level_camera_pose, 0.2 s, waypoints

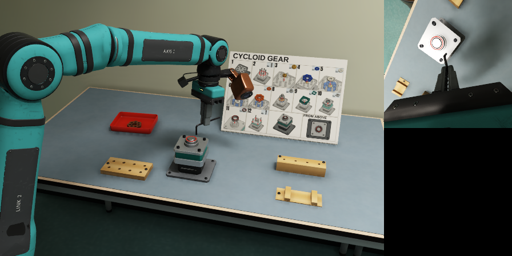R 38 599 1105, -7 99 -12, -56 6 83, 4. Camera 749, 0 49 87, 100 1 0
R510650526493599488444506583004

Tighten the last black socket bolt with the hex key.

R511650527495599487431506572000
